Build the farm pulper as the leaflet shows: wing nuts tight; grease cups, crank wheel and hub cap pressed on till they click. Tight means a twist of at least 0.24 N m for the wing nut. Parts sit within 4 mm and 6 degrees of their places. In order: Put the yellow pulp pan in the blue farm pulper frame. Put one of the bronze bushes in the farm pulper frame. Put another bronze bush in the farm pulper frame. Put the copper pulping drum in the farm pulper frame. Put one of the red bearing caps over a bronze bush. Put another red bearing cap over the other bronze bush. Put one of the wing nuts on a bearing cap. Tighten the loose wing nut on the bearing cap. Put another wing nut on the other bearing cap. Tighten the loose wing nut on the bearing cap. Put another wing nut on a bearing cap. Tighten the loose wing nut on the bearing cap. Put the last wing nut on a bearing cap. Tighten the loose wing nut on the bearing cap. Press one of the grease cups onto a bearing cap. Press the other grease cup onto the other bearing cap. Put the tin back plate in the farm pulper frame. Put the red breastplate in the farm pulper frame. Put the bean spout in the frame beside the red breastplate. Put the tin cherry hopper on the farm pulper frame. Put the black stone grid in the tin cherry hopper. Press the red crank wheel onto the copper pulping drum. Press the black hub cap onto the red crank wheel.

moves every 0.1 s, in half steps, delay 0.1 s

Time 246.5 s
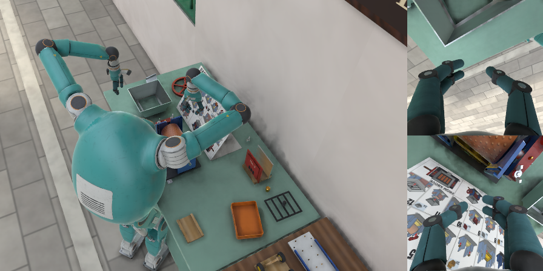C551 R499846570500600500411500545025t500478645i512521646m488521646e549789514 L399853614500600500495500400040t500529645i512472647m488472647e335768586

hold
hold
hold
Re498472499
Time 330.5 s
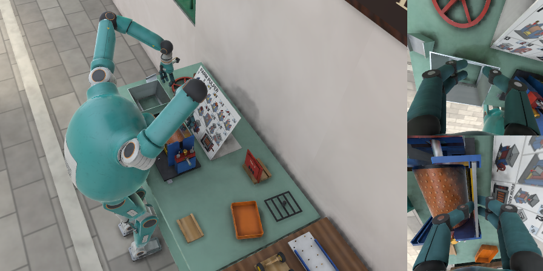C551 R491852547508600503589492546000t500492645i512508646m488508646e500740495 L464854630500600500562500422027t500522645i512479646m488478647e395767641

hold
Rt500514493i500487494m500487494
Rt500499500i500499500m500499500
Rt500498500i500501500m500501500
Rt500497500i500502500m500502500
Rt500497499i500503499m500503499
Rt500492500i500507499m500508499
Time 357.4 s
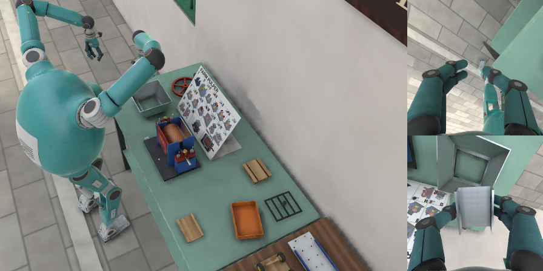C551 R441835628510599510428500569051t500466645i512534647m488534646e458755553 L360854677500600500584500446027t500522645i512479646m488478647e292766664

B482465461
B482464459
B482464459
B482464459
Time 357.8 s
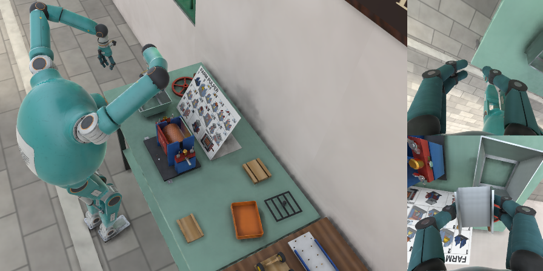C551 R456835600511599509437500577051t500466645i512534646m488534646e464755524 L381854658500600500577500436027t500522645i512479646m488478647e312766655

B482465460
B483466462
B485469465
B486472468
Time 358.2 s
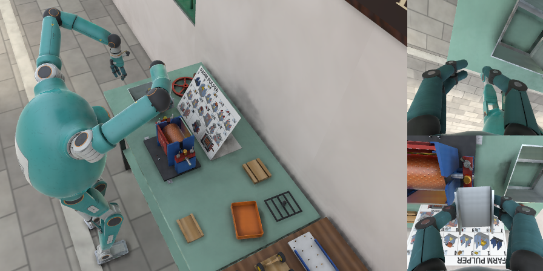C551 R467835570512599508446500584051t500466645i512534647m488534646e466755495 L400854637500600500569500427027t500522645i512479646m488478647e330766642

B488475472
B490478476
B492483481
B494488487
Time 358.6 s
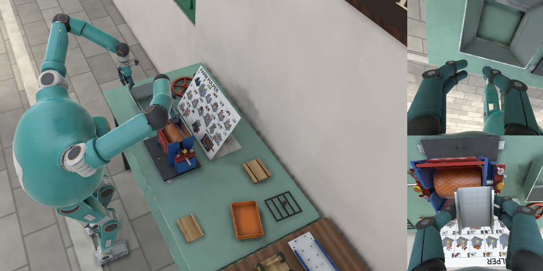C551 R473835549513599507454500589051t500466645i512534646m488534646e465755473 L411854621500600500562500422027t500522645i512479646m488478647e343766632

B497493492
hold
hold
hold
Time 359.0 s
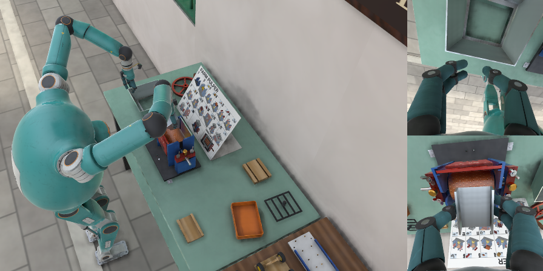C551 R474835542513599507456500590051t500466645i512534646m488534646e465755466 L415853616500600500560500420027t500522645i512479646m488478647e347766629

hold
hold
hold
hold
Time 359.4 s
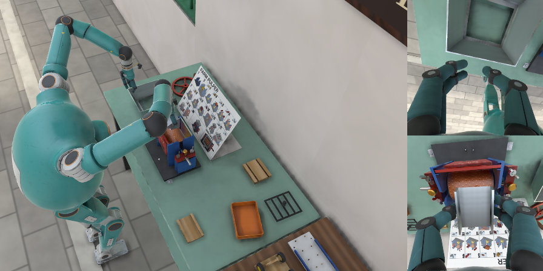C551 R474835542513599506456500590051t500466645i512534647m488534646e465755467 L415854616500600500560500420027t500522645i512479646m488478647e347766629

R476500476
R449502448499498502500
R435500425e496470441
R433502411e491466432
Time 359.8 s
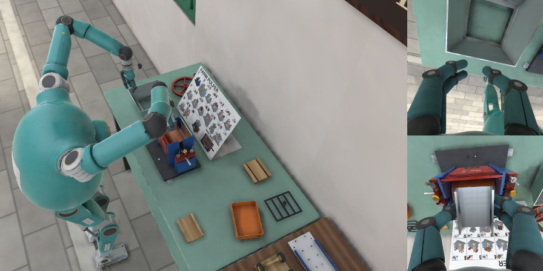C551 R469835537513599506456500590051t500466645i512534646m488534646e465753462 L415854616500600500560500420027t500522645i512479646m488478647e347766629

R430508403
R434520409
R451554438
R472586479e516528529
